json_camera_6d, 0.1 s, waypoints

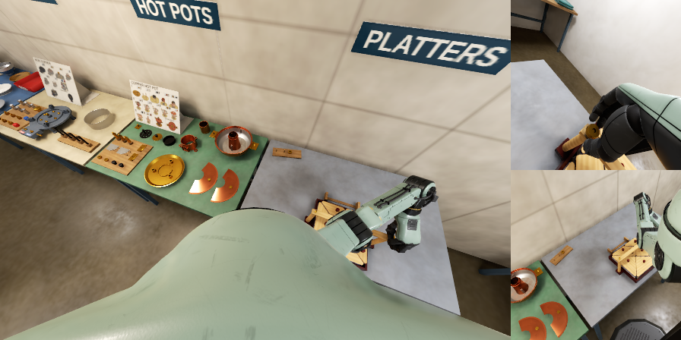R 589 288 733, -1 53 85, -6 85 -53, 34, tips 20 30 149, 31 83 150, 8 83 150, -13 49 79. Base. Camera 1775, 0 -54 -84
{"arm": {"position": [0.589, 0.288, 0.733], "rotation": [0.998, 0.053, -0.025, -0.058, 0.845, -0.532], "gripper": 0.034, "thumb": [0.020, 0.030, 0.149], "index": [0.031, 0.083, 0.150], "middle": [0.008, 0.083, 0.150], "ring": [-0.013, 0.049, 0.079]}, "base": [0.000, 0.000, 0.000]}

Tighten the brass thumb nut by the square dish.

{"arm": {"position": [0.589, 0.288, 0.733], "rotation": [0.957, -0.244, 0.156, 0.289, 0.811, -0.509], "gripper": 0.034, "thumb": [0.019, 0.030, 0.149], "index": [0.031, 0.083, 0.150], "middle": [0.008, 0.082, 0.150], "ring": [-0.013, 0.049, 0.080]}, "base": [0.000, 0.000, 0.001]}
